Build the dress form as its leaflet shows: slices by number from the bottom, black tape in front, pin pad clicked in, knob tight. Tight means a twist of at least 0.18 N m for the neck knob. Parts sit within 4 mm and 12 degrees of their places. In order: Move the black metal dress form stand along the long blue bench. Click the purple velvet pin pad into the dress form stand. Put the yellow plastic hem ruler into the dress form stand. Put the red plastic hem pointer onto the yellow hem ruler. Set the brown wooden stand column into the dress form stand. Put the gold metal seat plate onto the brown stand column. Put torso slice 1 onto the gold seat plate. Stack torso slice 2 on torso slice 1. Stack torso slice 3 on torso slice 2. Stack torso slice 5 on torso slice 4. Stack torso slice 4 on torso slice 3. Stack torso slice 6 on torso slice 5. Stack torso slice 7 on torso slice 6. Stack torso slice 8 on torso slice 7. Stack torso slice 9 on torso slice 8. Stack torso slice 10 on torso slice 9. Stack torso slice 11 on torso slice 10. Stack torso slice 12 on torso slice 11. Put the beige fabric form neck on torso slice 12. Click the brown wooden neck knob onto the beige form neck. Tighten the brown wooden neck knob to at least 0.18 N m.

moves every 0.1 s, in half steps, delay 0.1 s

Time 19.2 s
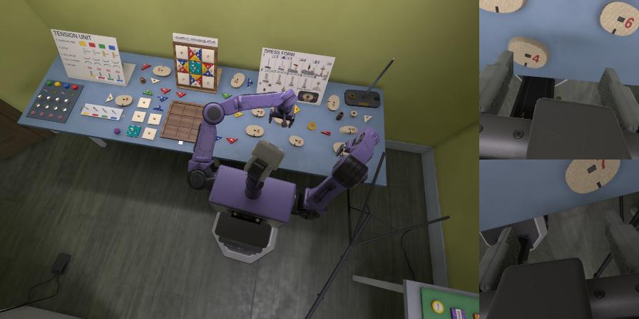C569 R638789368500600500597500475094e590690315 L551779411500600500597500475094e470720390

hold
R500494500 L500494500
R500480500e500482500 L500480500e500482500
R500462500e499464498 L500462500e500462500
R500442500e499446498 L499442498e499446498
R499432498e498440497 L499432498e501438497
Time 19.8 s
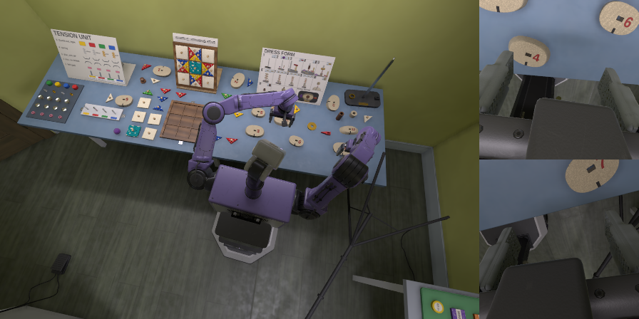C569 R638787368500600500597500475094e590688314 L551777411500600500597500474094e470718389

R499432498e498440497 L499432498e501438497
R499438498e499442498 L500438500e502440499
R500450500e502444503 L500450500e501446502
R500466500e505456507 L500468500e501458504
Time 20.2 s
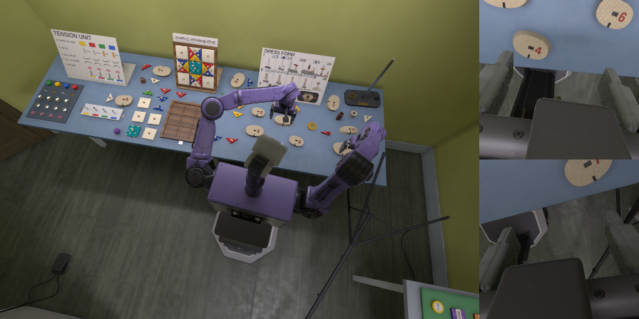C569 R638777368500600500597500475094e590679314 L551766410500600500597500474094e470709389

L500484500
hold
hold
hold
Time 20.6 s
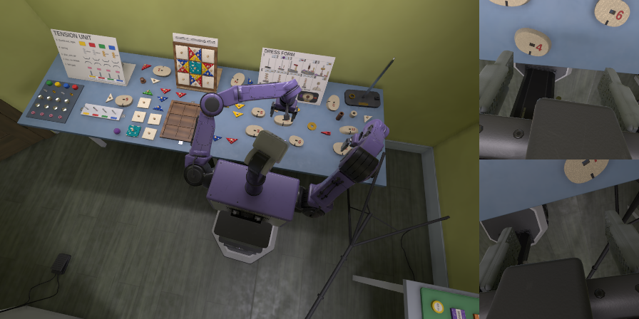C569 R638773368500600500597500475094e590673315 L551763410500600500597500474094e470704390

hold
L497498507502500499500
L491496523506496498500
L481496550512492496500
L466492584522484492500e466488499
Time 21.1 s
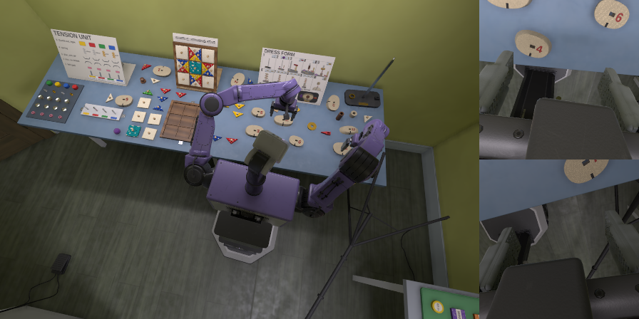C569 R638773368500600500597500475094e590673315 L551762411500600501597500475094e470704390

L446486622528478488500e448482499
R498500501 L421478657537472484500e432476496
L394468687545468481500e413476494
L364458708553462478500e397476488
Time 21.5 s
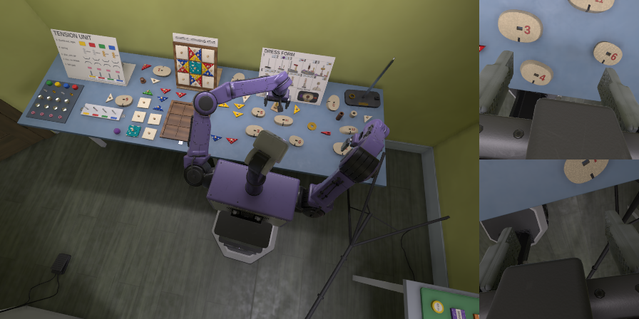C569 R638773368500600500597500475094e590673315 L542760430505599516599497486094e463702390

L330448722558460475500e382478484
L295440724561458472500e368484474
L260438716564458470500e355490466
L231442698562458467500e346502456
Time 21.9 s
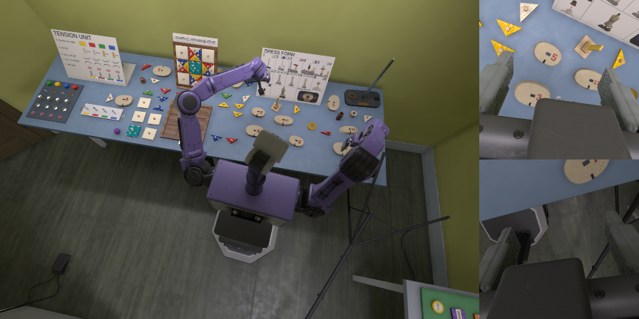C569 R638773368500600500597500475094e590673315 L517753463510588546599486505094e447698388

L209456674561460465500e340516447
L190482650562466470500e343534445
L199514627566480486500e363548449
L257534595564508509500e394548459
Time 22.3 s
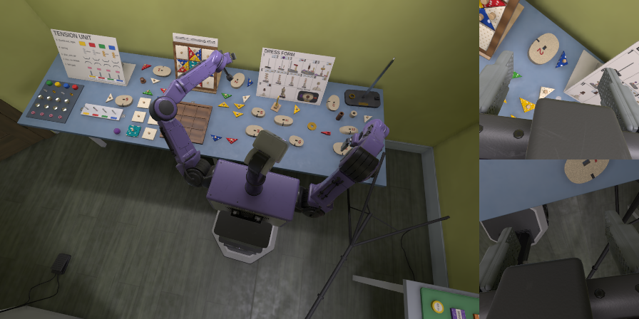C569 R638773368500600500597500475094e590673315 L479746487512570571593468516094e424700381

L343544555560538531500e428534467
L424548513551562545500e452520472
L477558477540578550500e466512475
L498566451528584548500e470510477
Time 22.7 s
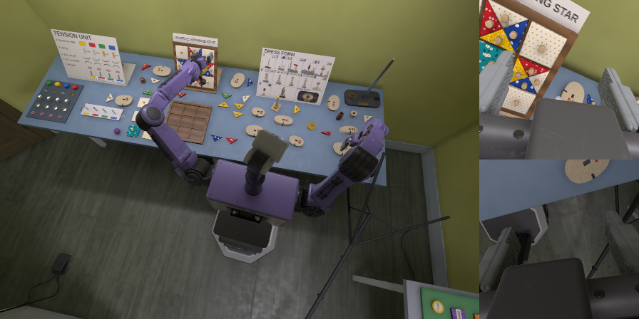C569 R637773368500600500597500475094e590673315 L447753499518543588597478490094e410706375

L491556445522582539500e474512479
L470534453512574528500e479510483
L446518460501564523500e485508489
L422512461488552525500e487508492
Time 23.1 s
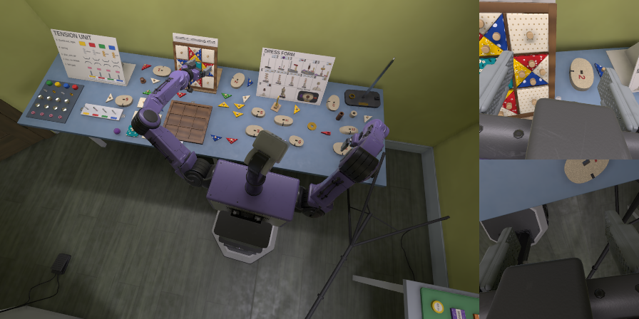C569 R637773368500600500597500475094e590673315 L446760491546539580586501450094e406707371

L403524455476542529500e489508495
L385536446465532534500e492506496
L370546439457522537500e493506497
L361550433452514540500e493506497
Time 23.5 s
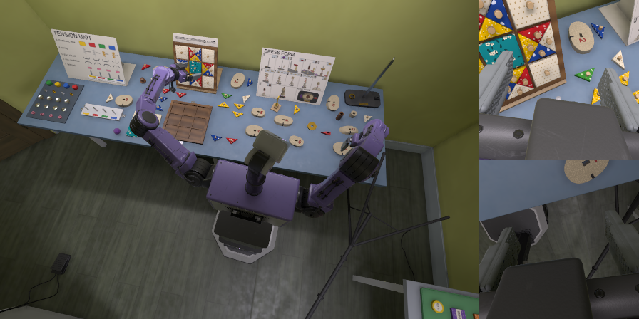C569 R638773368500600500597500475094e590673315 L432764484556555562572506431094e404709370

L360548431452506540500e493506497
L363540432454500539500e496506498
L374532436459496536500e497504499
L388524443464492532500e497504499
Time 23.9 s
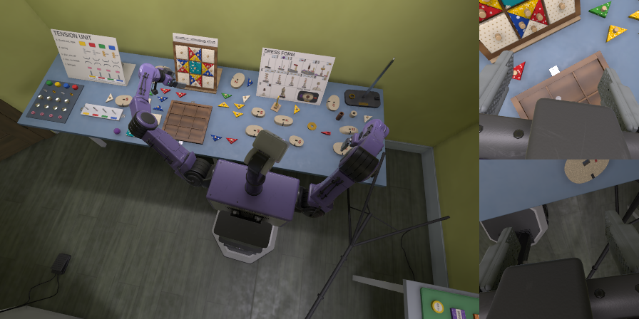C569 R637773368500600500597500475094e590673315 L411771473545578543568502427094e402710369

L407516453470492528500e498502501
L429512464478492520500
L455506477
L478502489493498507500
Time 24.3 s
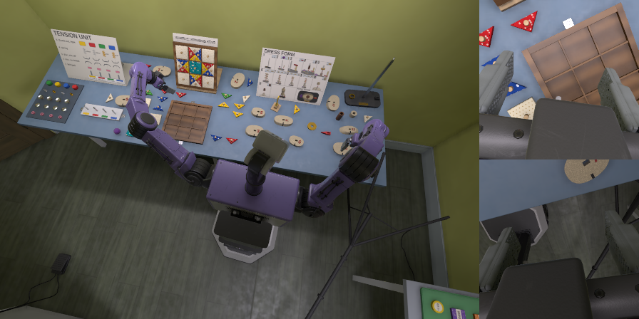C569 R637773368500600500597500475094e590673315 L398774466533589532570500429094e402710369

hold
hold
hold
hold
hold
